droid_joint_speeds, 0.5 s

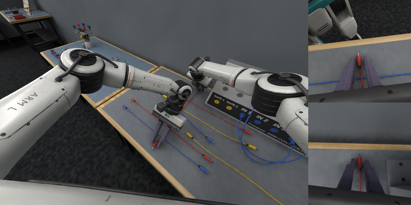R joints 83 7 -111 37 -110 65 -96, 720 -241 17, 39 -37 -84, -68 -73 0, 24. L joints 89 -5 -115 71 -61 92 36, 331 17 18, -46 30 -84, 55 83 0, 24. Torso joints 382. Base. Head 6 50. Camera 147 8 508, 65 7 -76, 10 -99 0

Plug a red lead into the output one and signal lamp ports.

[0.00, 0.02, 0.00, 0.03, 0.00, -0.01, 0.00, 1.00, 0.00, 0.00, 0.00, 0.00, 0.00, 0.00, 0.00, 1.00, 0.000, 0.000, 0.000, 0.000, 0.00, 0.00]
